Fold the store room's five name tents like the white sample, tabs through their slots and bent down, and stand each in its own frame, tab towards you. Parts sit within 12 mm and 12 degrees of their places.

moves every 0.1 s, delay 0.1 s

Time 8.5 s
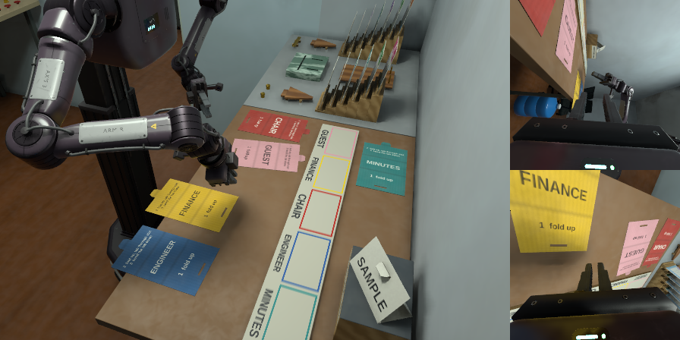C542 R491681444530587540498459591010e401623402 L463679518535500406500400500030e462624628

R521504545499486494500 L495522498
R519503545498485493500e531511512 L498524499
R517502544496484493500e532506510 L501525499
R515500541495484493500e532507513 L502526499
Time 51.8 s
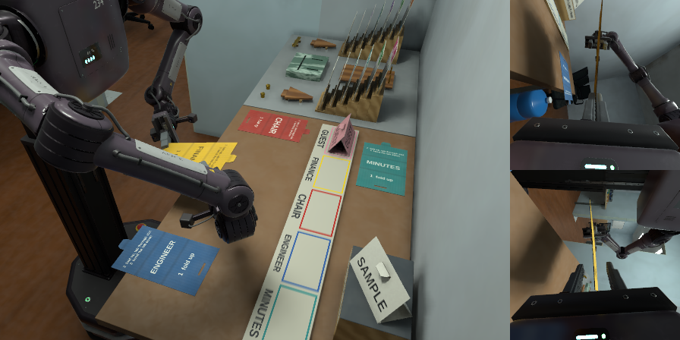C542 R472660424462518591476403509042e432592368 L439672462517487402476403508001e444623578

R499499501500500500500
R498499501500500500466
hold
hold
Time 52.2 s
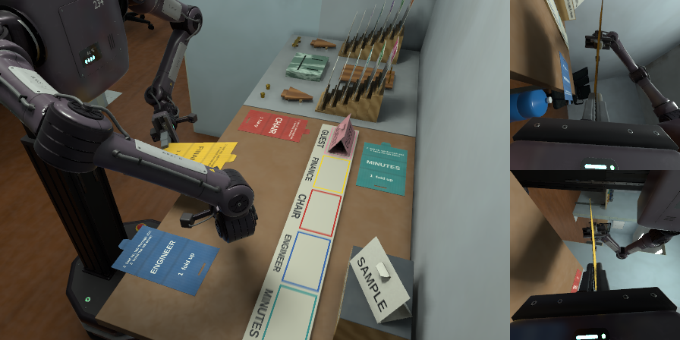C542 R472660425462518591475403509001e432592368 L439672462517487402476403508001e444623578

R501500499499500497500 L500499500501500502500
R504501499497500492500 L503497499502500506500
R507502498496501488500 L506496498503500510500e506491503
R508502497495501485500 L507495497504500513500
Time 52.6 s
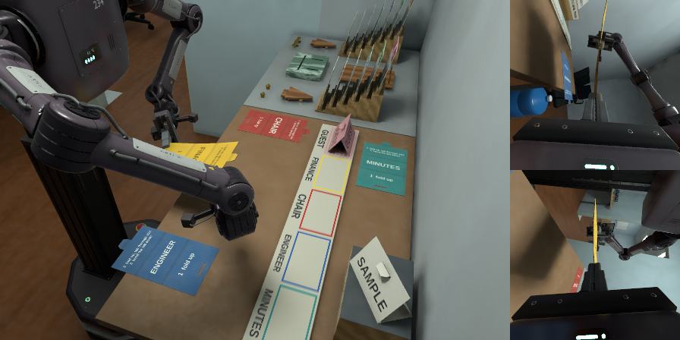C542 R474661424464525590465407512001e431590366 L441671462518491402484401506001e445621579

R508503497494500483500 L509495496505500515500
R508503497494500482500 L509495495505499515500
R508504497494501482500 L510495496505500514500
R508504497494501482500 L512494496505500514500
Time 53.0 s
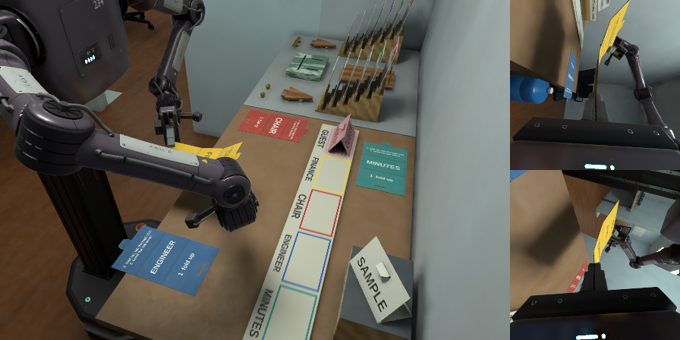C542 R477663423471540587445419519001e428588363 L445670460519502402504400499001e446616581

R508504497494500482500 L512495495505500515500
R507504497494500483500 L512496495505499515500
R507505497494500483500 L513497495505500514500
R507506497494500483500 L514497495505500514500
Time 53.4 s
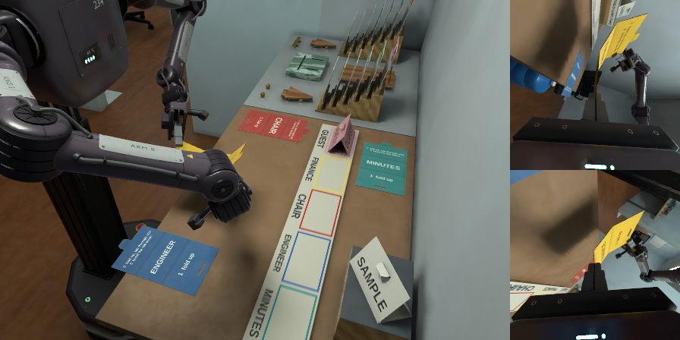C542 R481665421484554583426438526001e422587358 L450668458517514403527404491001e447610584

R506506498494500483500 L514497495505499514500
R506507498494500483500 L514497494505499514500
R506508498494500483500 L516498494505500515500
R506508498494500483500 L516498494505500515500
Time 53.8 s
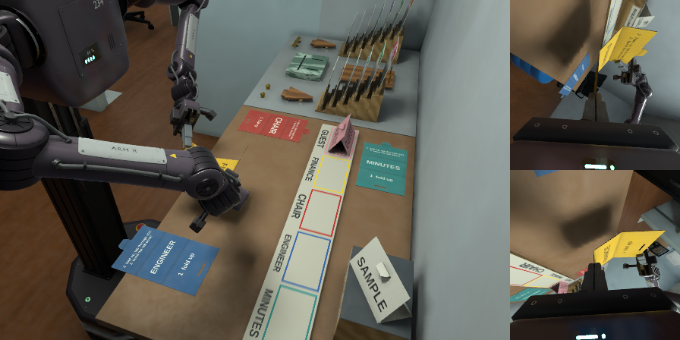C542 R485668420502564577411466531001e414587353 L458667455512527404550415482001e450605585

R506508498494500482500 L517499494505499514500
R506508498494500482500 L517500493505499514500
R506509497494500483500 L517500493505500514500
R506510498494500483500e494501497 L517501493505500514500
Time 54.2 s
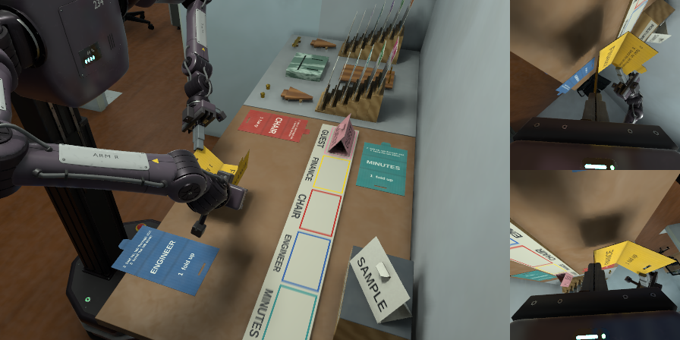C542 R488672419518568571406491533001e409588350 L465667453506535407565428477001e453604584

R506511498494500483500e492504497 L518502493505499514500
R506511498494500483500e493507498 L518503492505499514500e516502488
R505512498494500484500 L519504493505500514500
R506511498494500483500 L519504492505500514500
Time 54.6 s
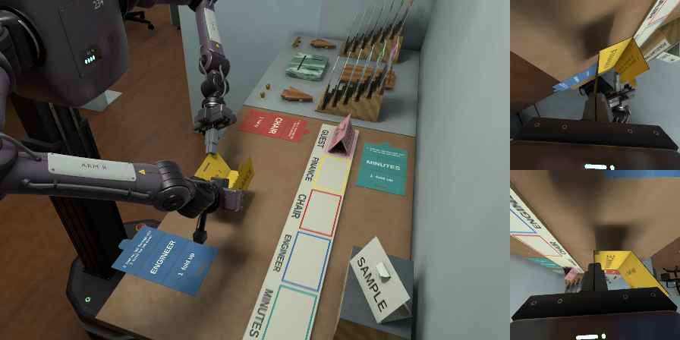C542 R491677418536567565407519533001e405590348 L474668450497543410579446472001e458604580

R506512498494500483500 L519505492505499514500
R506513498494500483500 L519505492505499514500
R506514498494500483500 L520506492505500514500
R506514498494500483500 L520507492505500514500
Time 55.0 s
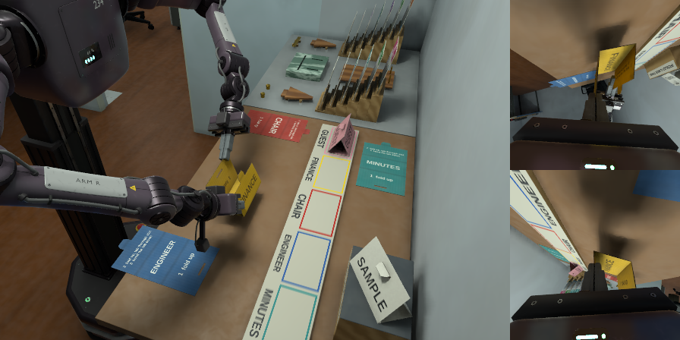C542 R495684417556560558418548530001e402596348 L484671446485549414590471467001e466606571

R507514498494500483500 L520508492505499514500
R507514498494500483500 L520509492505499514500
R504512499495500485500 L518507493504499513500
R501507500496500488500 L512504495504499512500
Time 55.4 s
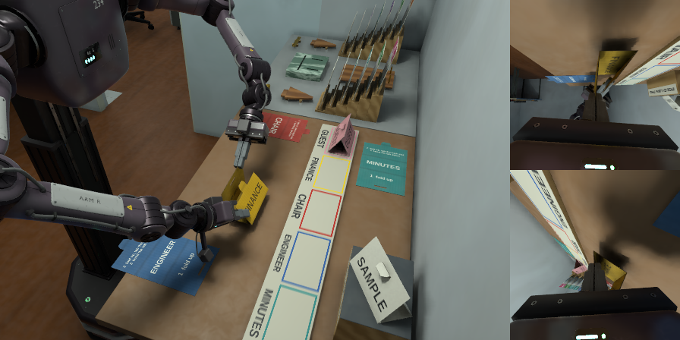C542 R498690415568550553431568525001e402602350 L492674443475551418594492466001e472608563

R498503502 L508502497504499511500
R498501502e505500502 L506502498503500510500
R500501501501499503500 L506503498503500509500
R501502500502499506500 L506505498503499508500
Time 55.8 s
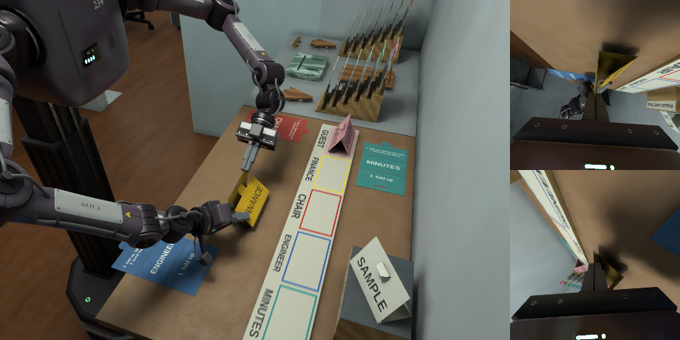C542 R498691415572547552436573523001e402605351 L496676442466550421594510466001e476609555

R500504500503500507500 L505507498502499507500
R500504501503500507500 L504509498502500507500
R500503501503499507500 L505508498503500507500
R500504501503499507500 L505507498503500508500
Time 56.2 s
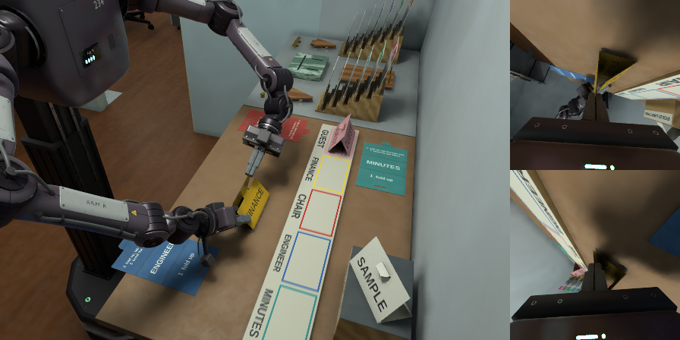C542 R498693415566552554428565526001e404604351 L499679441460549423592523467001e478610549

R500504500503499508500 L507507497504500511500
R501503500503500509500 L508508496505500514500
R501502500503500509500 L509508496506500516500
R501502500503500509500 L509510496507500517500
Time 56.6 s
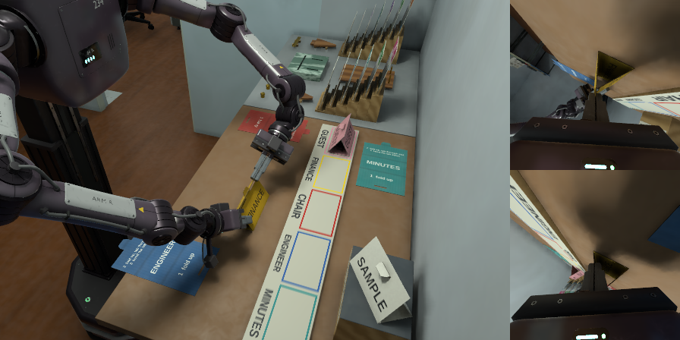C542 R499694415560557557421554529001e406603352 L502682440451546426585542469001e482610537

R501502500502500507500 L507507496505499512500
R500501500501500505500 L502504498
R499501501501499503500 L500504500500500499500
L499504500500500498500
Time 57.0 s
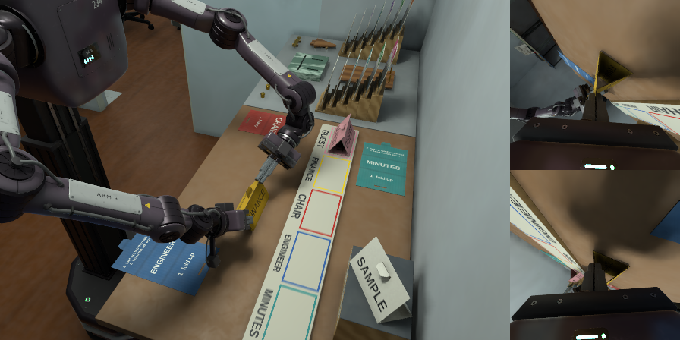C542 R500694415554560558416546530001e408602353 L505683439445542428578556472001e483609522

hold
hold
L498504500501500499529
hold
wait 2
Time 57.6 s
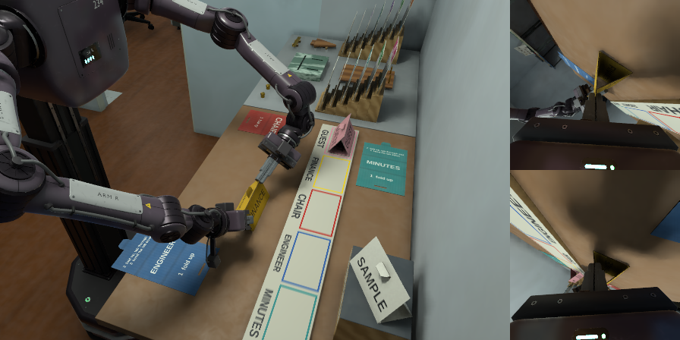C542 R500694415554560558416546530001e408602352 L505683439445542428579555472005e483609522

L498503500500500499500
hold
hold
hold
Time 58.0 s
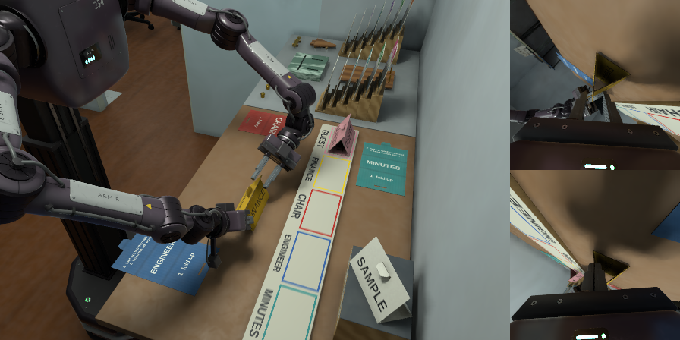C542 R500694415554560559416546530001e408602352 L505684438445543428579555472030e483609522

hold
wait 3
L498499502
hold
L498499501
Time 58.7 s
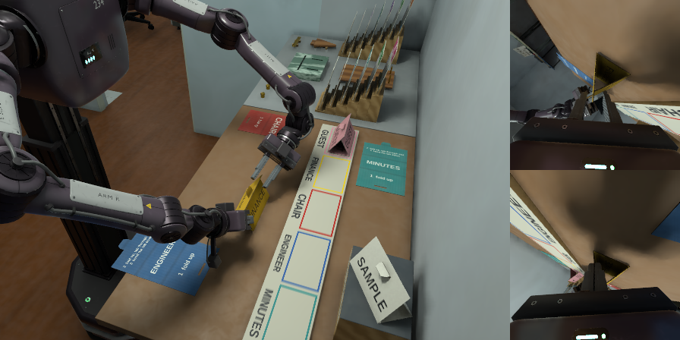C542 R500694415554560559416546530001e408602352 L505684439445543428579554472030e483609523

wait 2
R498501501499500497500 L499493492497500494500
R497501501498500495500 L500487483494500489500
R497500500498500496500 L496489478494500486500
R498500500 L491495477495499485500
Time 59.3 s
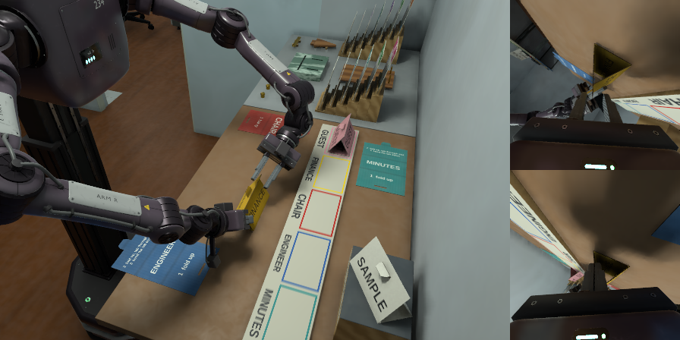C542 R500694415556559558418549529001e407602352 L505681435449544426583546470030e483610526

L490501484495499486500
L491505495495500488500
L492508501497500493500
L493509502
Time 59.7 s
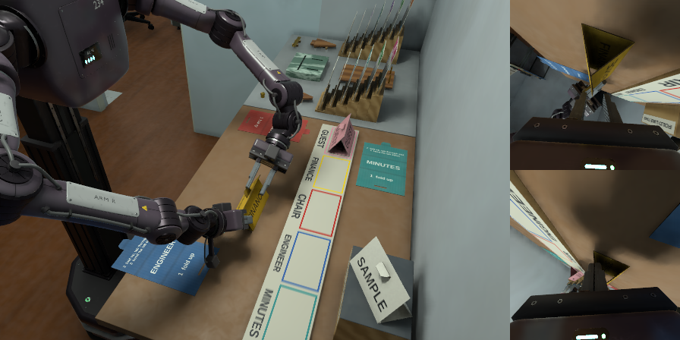C542 R499694415557559558419551529001e407602352 L502681428458548423591526467030e481613533

L496509501
L499509501
L501508500
L503505500
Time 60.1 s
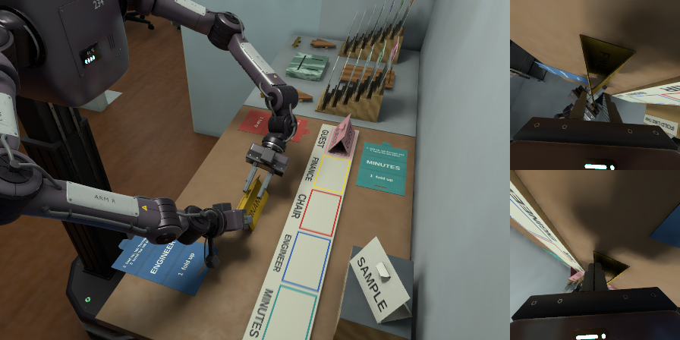C542 R499694415557559558419551529001e407602352 L500685428459548422591524467030e480615533

L502502500
R499499501 L502501500
R499495500 L502497499
R500490498 L502491497
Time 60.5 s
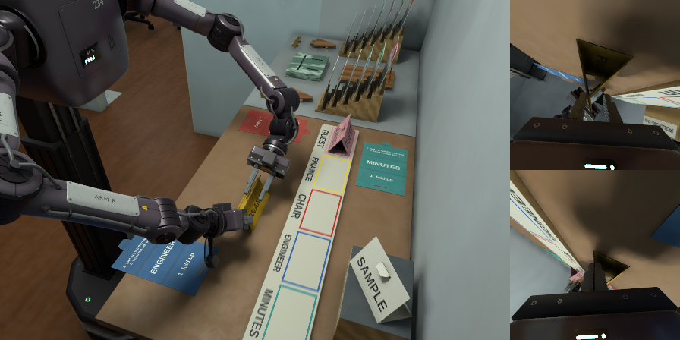C542 R499694415557559557419551529001e407602352 L501686428459547422591524467031e480615531

R501483492 L503484491
R502480486 L504481485
R502482484e498488496 L504484483
R502487487 L504489485
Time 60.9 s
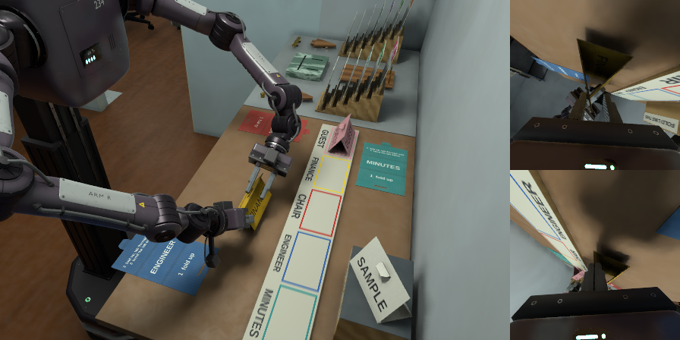C542 R500689411557559557419551529001e405599350 L502681424459548422591524467031e481613529

R501493493 L503494492
hold
hold
hold
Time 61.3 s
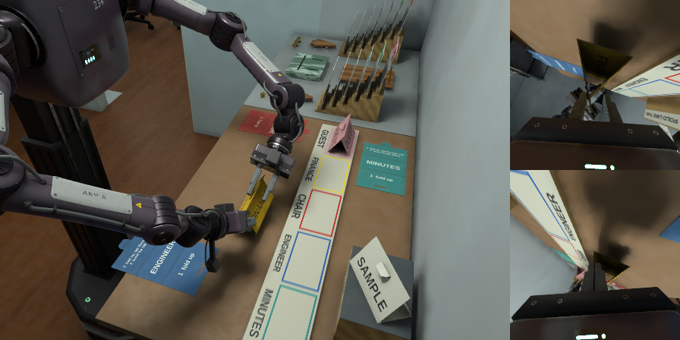C542 R501686406557559557419551529001e404596349 L503678419459548422591524467031e482612526

B501503500
R499498502 B502513500
B505527500
L502499505 B508540500
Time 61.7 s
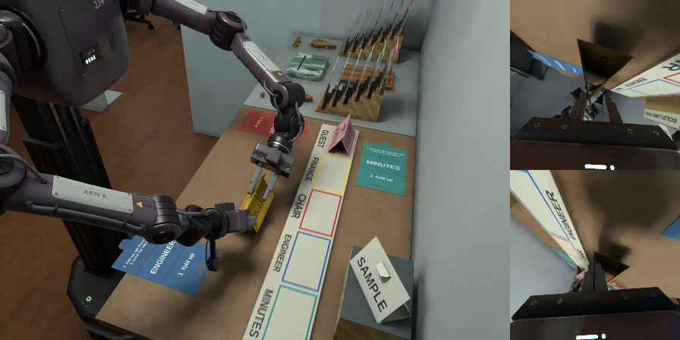C542 R502686408557559557419551529001e405596351 L504678421459548422591524467030e483612528

B510550500
B510556500
B511558500
B510556500
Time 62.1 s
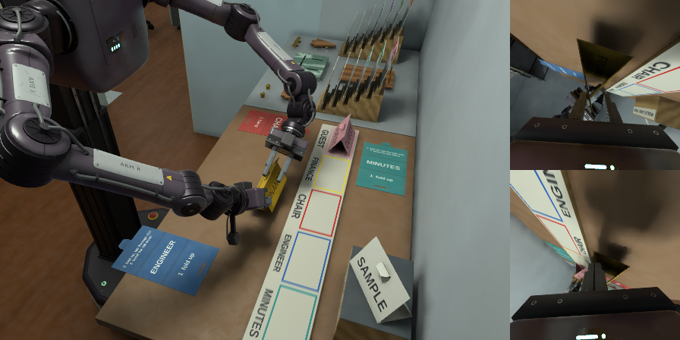C542 R515686430557559557419551529001e419596375 L517678443459547422591524467031e497612552

B509549500
B508540500
B506529500
B503516500
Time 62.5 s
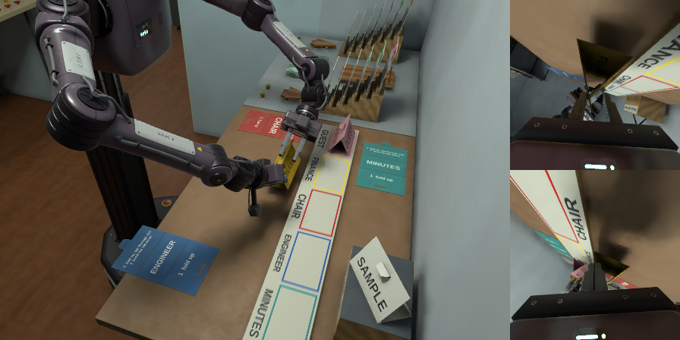C542 R525686447557559557419551529001e427596389 L527678460459547422591524467031e505612566

hold
hold
hold
hold
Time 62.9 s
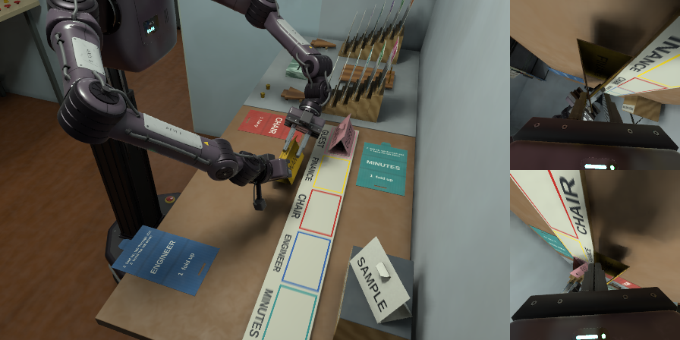C542 R527686450557559557419551529001e429596392 L528678463459548422591524467030e507612570

hold
hold
hold
hold
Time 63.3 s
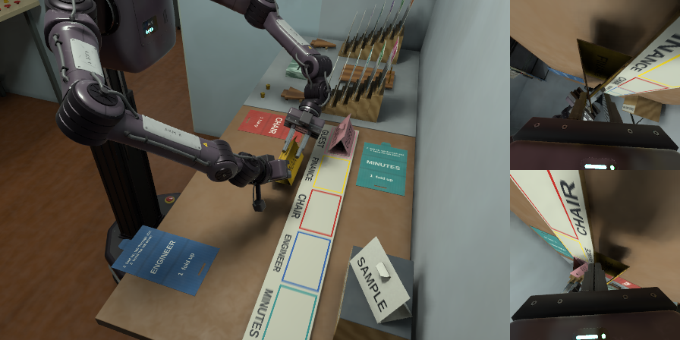C542 R527686450557559557419551529001e429596392 L528678463459548422591524467031e507612569

hold
R499499501500500500500 L499499501500500500500
hold
hold
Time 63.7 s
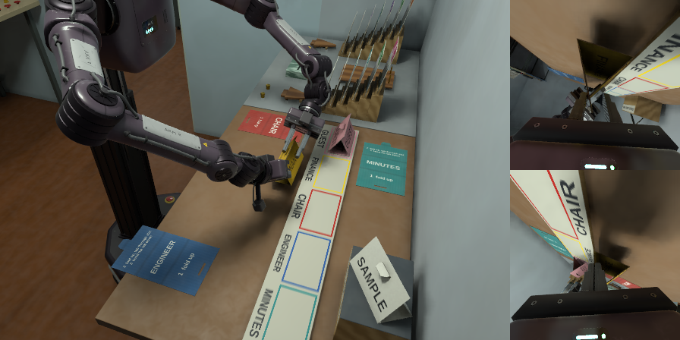C542 R526686450557559557419551529001e429596392 L528678463459548422591524467030e507612569

hold
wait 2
L499497501
L500489502499500499500
L503479505499500498500
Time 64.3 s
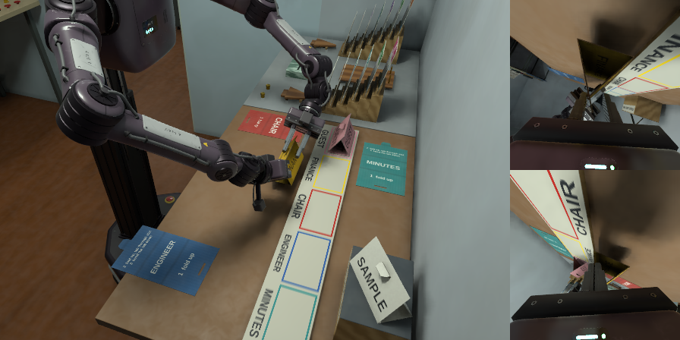C542 R527686450557559557419551529001e429596392 L528677463459548422591524467030e507612570

L510469514498500494500
R501499501 L513465523496500489500
R509497504 L500479530494500485500
R519496507500499500500 L483497534493500483500
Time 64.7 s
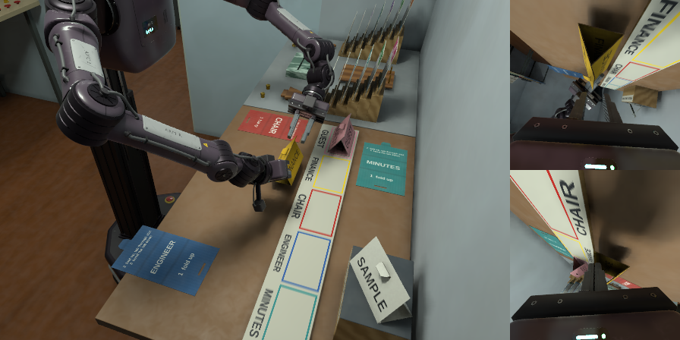C542 R527686450557559557419551529001e429596393 L532666468464549421593514466030e508608580

R530497508 L476505537493500482500
R537498507 L476505536494500482500
R539501504 L476505535494500482500
R539503499500500500500 L476506535493500482500
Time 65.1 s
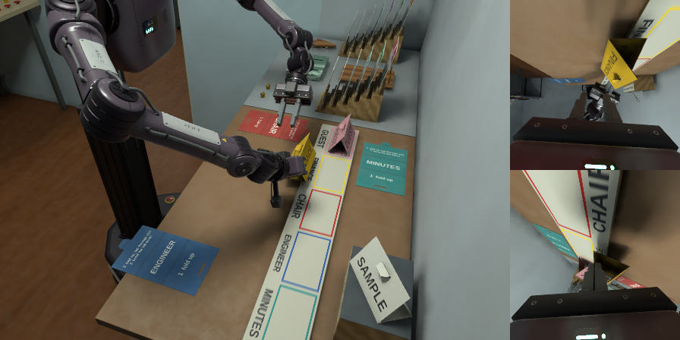C542 R539685453556559558418550528001e439599398 L524666484477549416593485466030e498609603

R537505496 L476506535493500483500
R535506494500500499500 L475506535494500483500
R528507495 L475505534494500482500
R519509496 L477505533494500482500
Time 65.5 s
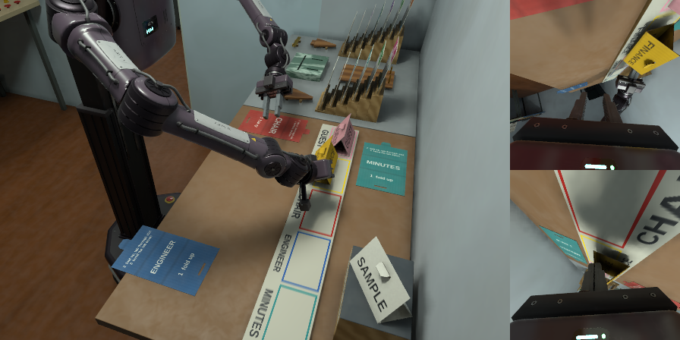C542 R558688451556559558418551528001e453605412 L513669501492544411584454470030e482602625

R509508497 L480505528494500485500
R502506498 L484503522495500489500
R500503498 L490501511498500494500
L497500503
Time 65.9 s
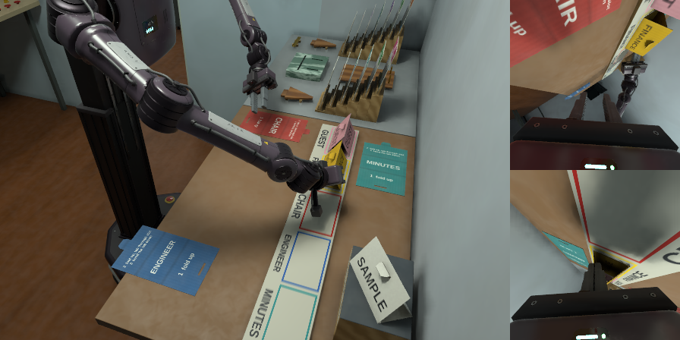C542 R562691450556559558418551528001e456608416 L506671512500538408573437474030e475598630

hold
R499499500
hold
hold
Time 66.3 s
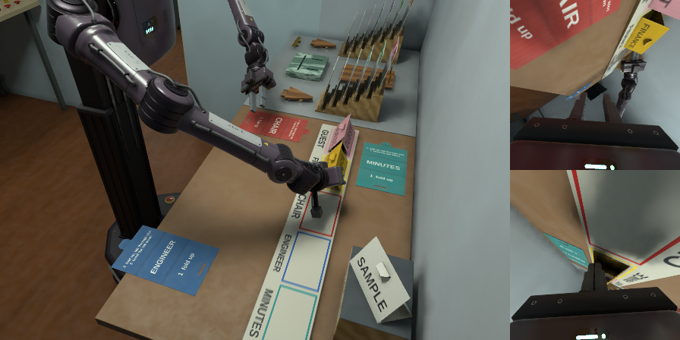C542 R563692450557559558419551528001e456608417 L505671513501538408572436474030e474597631

L499500498
hold
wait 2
R499499500500500500514
R499499500500500500509
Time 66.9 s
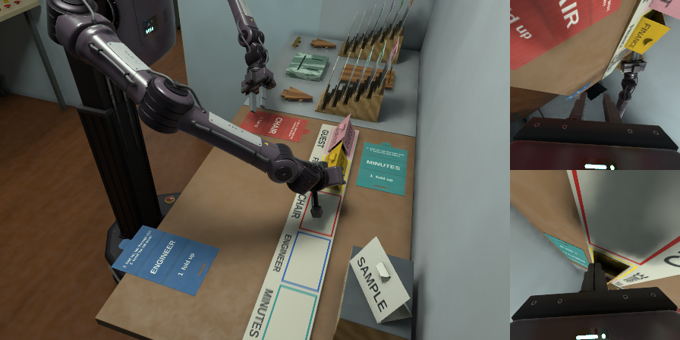C542 R563692450557559558419551528001e456608417 L505672513501538408572436474030e475597631

hold
hold
hold
hold
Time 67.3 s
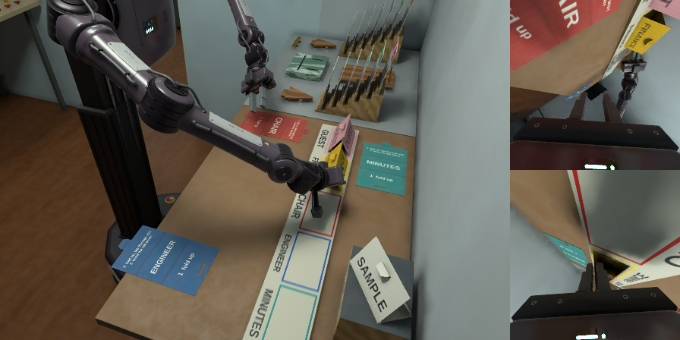C542 R563692450557559558419551528015e456608417 L505672513501538408572436474030e475597631

hold
hold
R496496498498501501500 L496500503499500498500
R492492493494503502500 L492501510498500496500
R488487488490506503500e494474480 L486502517498500494500
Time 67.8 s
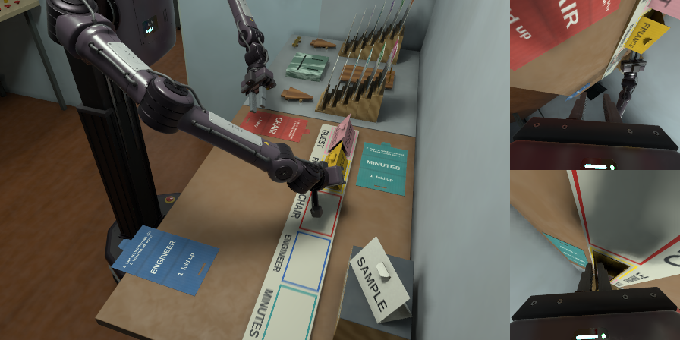C542 R562691450556560557418550528010e456607416 L505672513501537407571435475030e474597631

R484484486487508504500 L482503523497500492500
R477481490489508505500 L481503526497500491500
R467481500495506506500 L481503527497500490500
R462482511500505507500 L481503526496500490500
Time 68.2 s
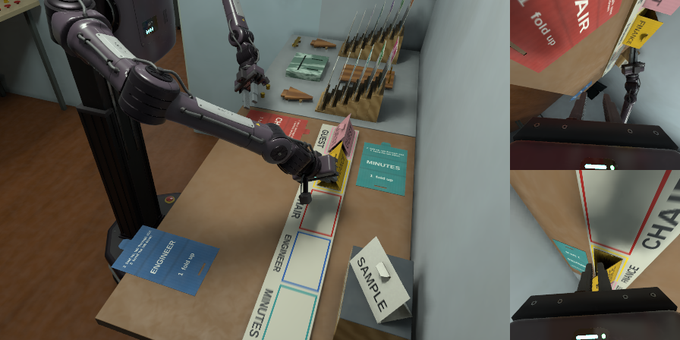C542 R554684445558572539418550529010e448592403 L497673524506533406562425478030e468590635

R464484519502505507500 L480504526496500490500
R470489528502504507500 L481504526497500490500
R477495537502504507500e505496503 L481504527497500491500
R484499544502504507500e514498510 L481504527496500491500
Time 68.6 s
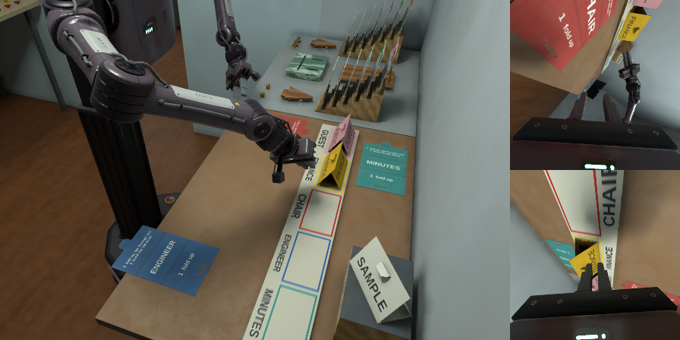C542 R540678453553576536416542535010e443589399 L490675535510527404551416481030e466587637

R487502548502504507500e519503515 L482504527496500490500
R488504550502505507500e522506519 L481503526496500490500
R488504549501505507500e523505521 L480503526497500491500
R488503549501505506500e523508524 L481505525497500491500
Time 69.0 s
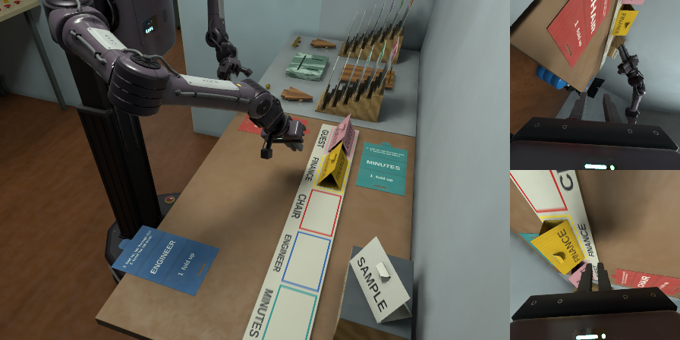C542 R535679474547581535415531543010e450590404 L482676547514520403538409486030e464586637

R488503549502505506500e523508527 L484507522496500490500
R488503549502504507500 L486510518496500490500
R489503549502504507500 L489515515497500491500
R488504549502505507500 L492519511497499491500
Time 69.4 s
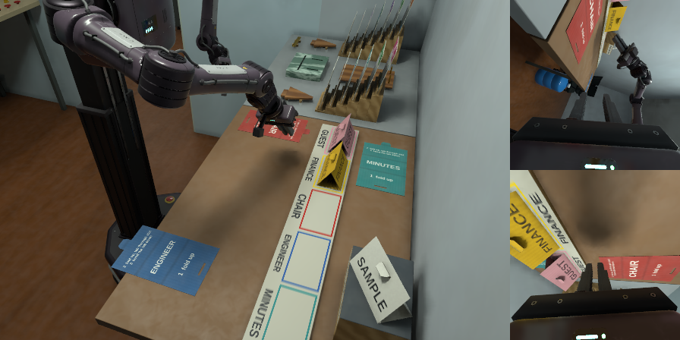C542 R530681496542585534416522549010e460593416 L475680557516513402524403491030e464592637

R488503548501505506500 L495523506496499490500e499543488
R488502548501505506500 L498527502496500490500e495547485
R488503549502505507500 L501530499496500490500e485546484
R489507544502504507500 L500528498497500492500e479540486
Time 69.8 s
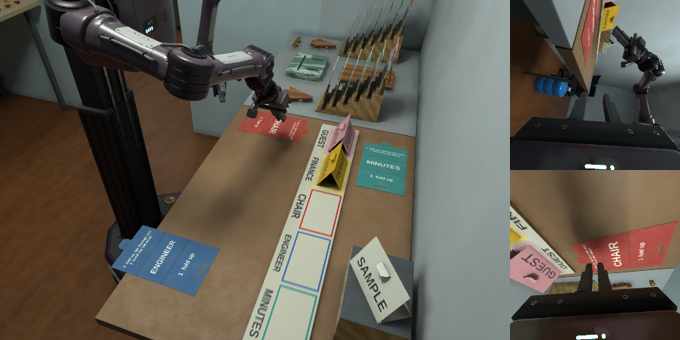C542 R525683518535588532418512556010e469598431 L474690561517505402510401497030e463609632

R490515536502504506500 L499522498498500494500e480530488
R493520524502504505500 L500513499499499496500e486519491
R497522511501504504500 L500505499e494508495
R499516502500502503500 Le499501499
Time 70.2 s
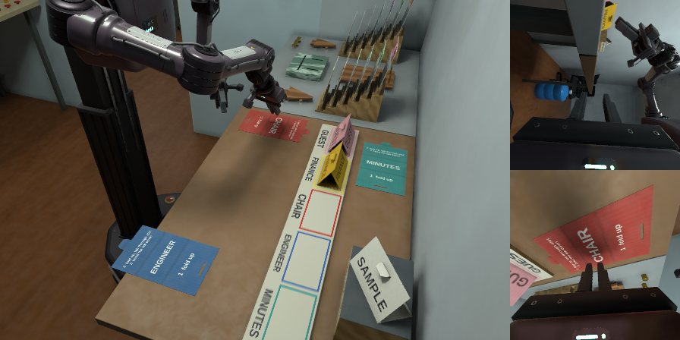C542 R522689534529590533421503562010e472604446 L474700561518499402500400501030e455623627

R498507499
hold
hold
R499499500
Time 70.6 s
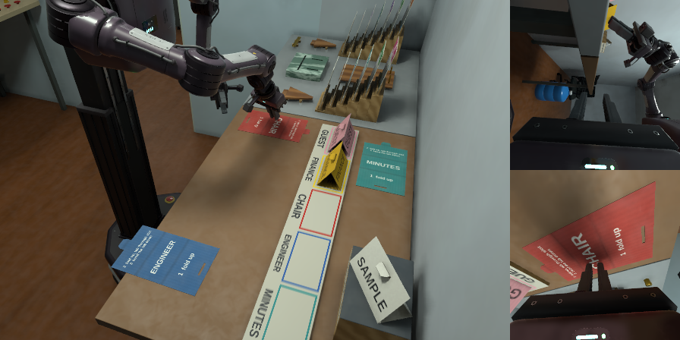C542 R521693535527591532422500563010e471606449 L474701561518499402500400501030e454624627

R499504500
R499513500501500500500 L499499499
R499516499 L500499498
R499511499 L500499497e498497502
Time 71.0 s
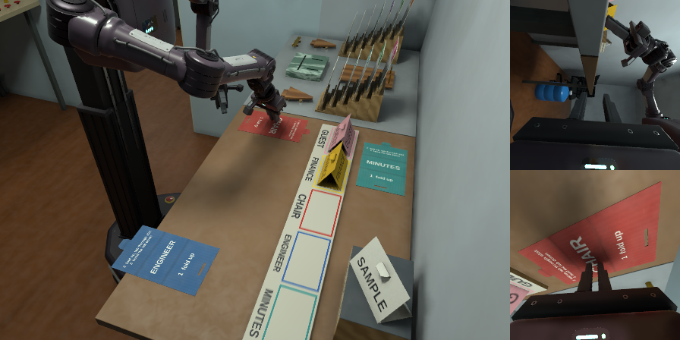C542 R521697535527591533422500563010e471608449 L474700561518500402500400501030e454624627

R496505500 L500499497e497496502
R489502503 Le498497502
R478502506e500501501 L500499498
R466502510 L500499497e499497502
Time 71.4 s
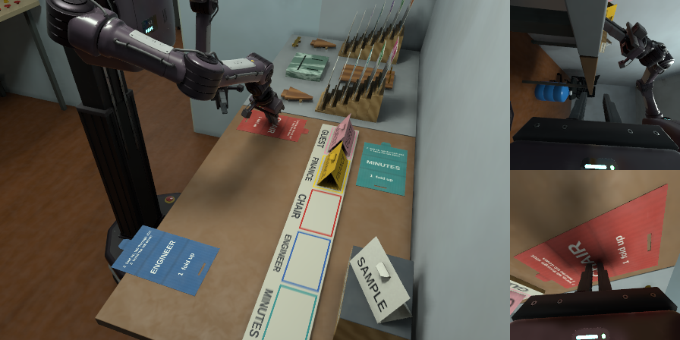C542 R519699536527590533422500563010e470609450 L474700560518500402500400500030e454623627

R460502512 L500499497e498496503
R457502513 L499499498e500498501
R464502511 L499499498501499500500
R474502507 L500499498
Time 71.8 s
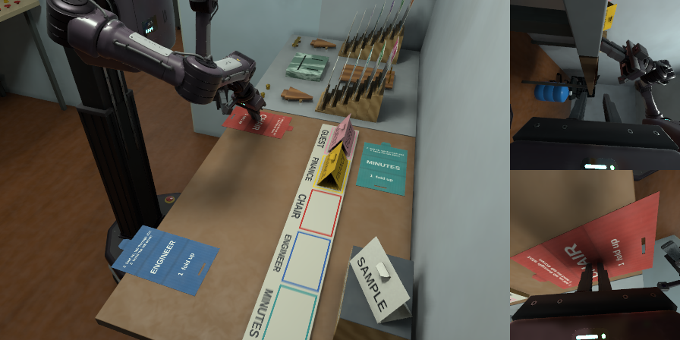C542 R503699542527590533422500563009e469611448 L475700559519500402500400500030e453622628

R485498504
R493490501
R498486500
hold
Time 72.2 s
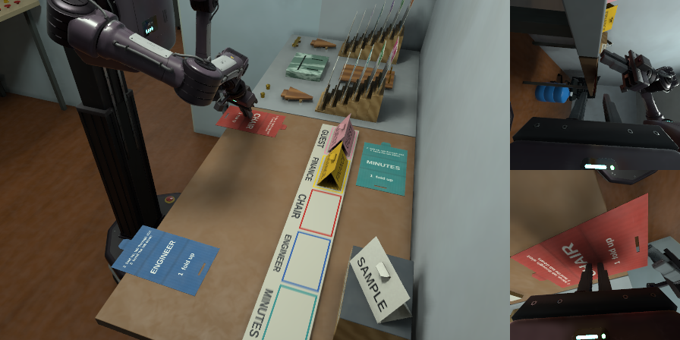C542 R498697543527590533422500563010e469612448 L475700559519500402500400500030e454621628

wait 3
R499499500
hold
hold
L504499499
